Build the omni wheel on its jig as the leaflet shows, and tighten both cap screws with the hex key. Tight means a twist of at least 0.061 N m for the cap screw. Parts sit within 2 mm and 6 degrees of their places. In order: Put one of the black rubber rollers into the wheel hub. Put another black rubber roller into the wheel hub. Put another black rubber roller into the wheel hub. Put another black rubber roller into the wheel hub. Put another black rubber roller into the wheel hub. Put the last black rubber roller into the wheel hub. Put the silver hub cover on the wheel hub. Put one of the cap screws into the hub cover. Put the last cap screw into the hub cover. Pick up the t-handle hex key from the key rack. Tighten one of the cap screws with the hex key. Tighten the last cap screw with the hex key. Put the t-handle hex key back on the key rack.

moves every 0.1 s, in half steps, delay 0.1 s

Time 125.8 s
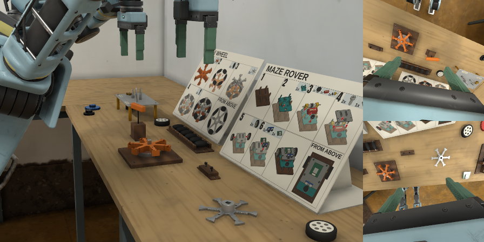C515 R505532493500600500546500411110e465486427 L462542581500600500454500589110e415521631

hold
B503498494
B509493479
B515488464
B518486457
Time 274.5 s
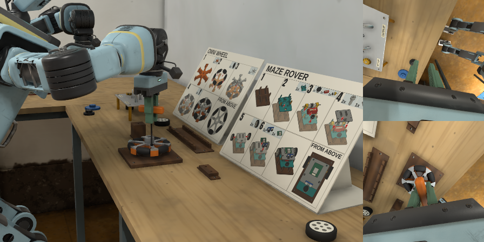C515 R478580546501600500460500408015e440538480 L411572655500600500413500451026e370521721

R499476504500456500500
R495478522500426500500
R488484541500400502500
R483490566498388502500e529440538
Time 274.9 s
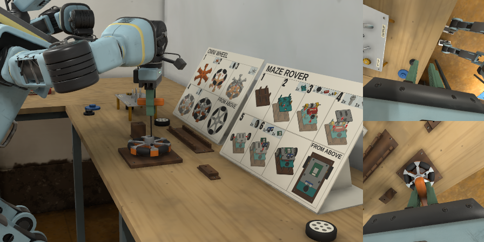C515 R477576550500600500511500401015e442531483 L411572655500600500413500451026e370521721

R478498588500384500500
R474502601500384500500
R472500603502384500500
R472498605502384502500
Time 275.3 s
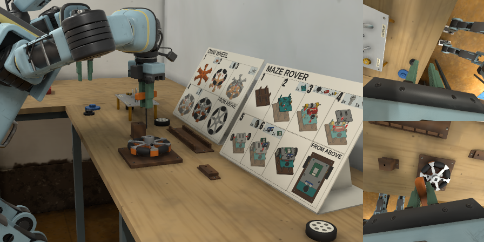C515 R472576571500600499583499444015e450516497 L411572655500600500413500451026e370521721

R472498605502384502500e542458590
R472500601502386500500e538472590
R475500594502388500500e533482585
R480506574500404500500e525492568
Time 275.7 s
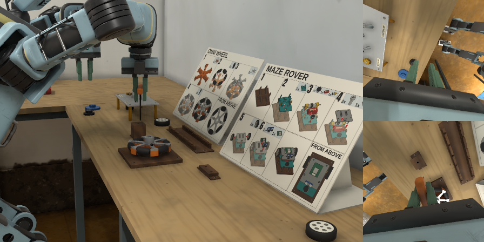C515 R465576594500600499594501534015e458509517 L411572655500600500413500451026e370521721

R485514550502428500500
R492518527502458500500
R499514510
R502510500
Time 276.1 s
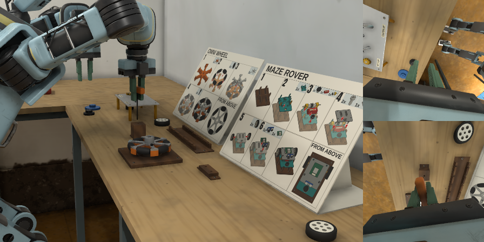C515 R464579599500600500582500557015e461509524 L411572655500600500413500451026e370521721

hold
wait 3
R502502500
R504504503
R502506502
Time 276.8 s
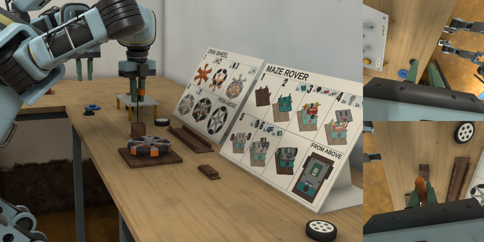C515 R464580599500600500582500557015e461510524 L411572655500600500413500451026e370522721

R502506500
R500506500
R500506500
R500506500
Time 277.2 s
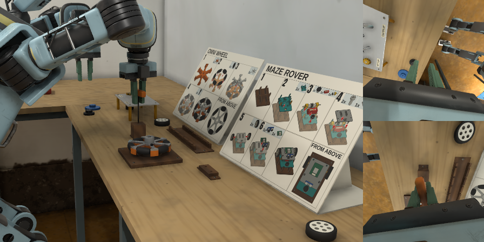C515 R465581599500600500582500557015e462510524 L411572655500600500413500451026e370522721

R500508500
R500510500
R500512500
R500512500
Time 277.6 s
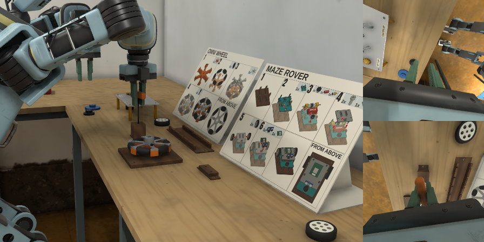C515 R465583599500600500582500557015e462511525 L411572655500600500413500451026e370522721

R500510500
R500510500
R500512500
R500512500
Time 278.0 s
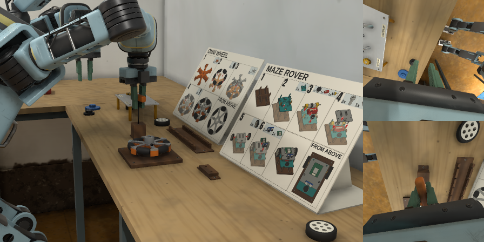C515 R465586599500600500582500557015e463512525 L411572655500600500413500451026e370522721

R500510500
R500510500
R500512500
R500512500
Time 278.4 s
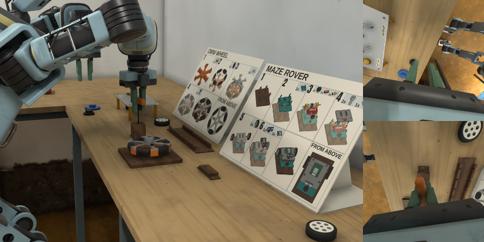C515 R465588599500600500582500557015e463512525 L411572655500600500413500451026e370522721

R500512500500498500500
R500512500
R500512500
R500510500
